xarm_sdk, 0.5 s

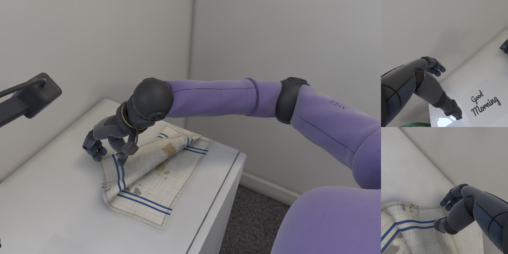R 613 -264 829, 0 0 -100, 99 10 0, 34, tips 17 16 105, 26 65 106, 7 65 106. L 536 20 1077, 0 0 -100, -100 0 0, 83, tips 17 11 104, 26 -92 107, 7 -92 107. Camera 294 59 1324, 29 -68 -68, -89 -44 6
right.set_servo_cartesian([612.6, -263.9, 828.7, 180.0, 0.0, 95.9])
right.set_gripper_position(346)
right.move_thumb(16.9, 15.7, 105.4)
right.move_index(26.3, 64.9, 106.4)
right.move_middle(7.2, 64.9, 106.4)
left.set_servo_cartesian([536.2, 20.3, 1076.6, 179.8, 0.1, -89.9])
left.set_gripper_position(850)
left.move_thumb(16.8, 10.8, 104.2)
left.move_index(26.3, -91.8, 106.5)
left.move_middle(7.2, -91.8, 106.5)

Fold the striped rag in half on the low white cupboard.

right.set_servo_cartesian([612.3, -264.6, 811.8, 179.8, 0.0, 95.8])
right.set_gripper_position(329)
right.move_thumb(16.8, 17.7, 105.3)
right.move_index(26.3, 62.4, 106.4)
right.move_middle(7.2, 62.4, 106.4)
left.set_servo_cartesian([536.1, 20.2, 1076.8, 179.9, 0.0, -90.0])
